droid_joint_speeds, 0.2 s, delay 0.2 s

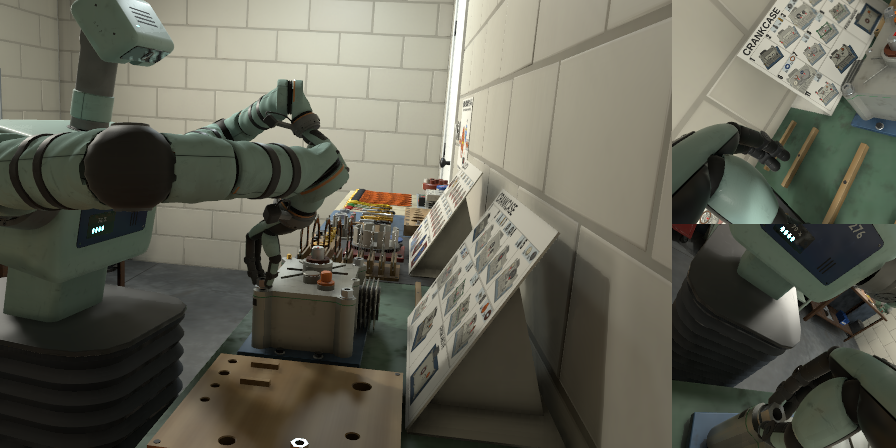R joints 101 47 -78 97 164 -95 -54, 398 -32 981, 0 0 -100, -87 50 0, 12, tips 12 26 104, 17 51 105, 3 50 105. L joints -32 93 71 129 125 -90 54, 365 361 1093, 0 0 -100, -98 19 -1, 66, tips 13 0 105, 20 -79 106, 5 -78 105. Torso joints 202. Camera 741 -872 1241, -26 95 -18, 96 28 6

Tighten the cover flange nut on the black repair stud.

[0.23, 0.59, -0.40, 0.86, -1.30, 1.78, 1.57, 1.00, 0.004, 0.006, 0.002, 0.000, 0.000, 0.000, 0.000, 0.000, 0.000, -0.01, -0.01, -0.04, 0.00, -0.03, 0.03, -0.02, 0.18, 0.000, 0.000, 0.000, 0.000, 0.000, 0.000, 0.000, 0.000, 0.000, 0.007]
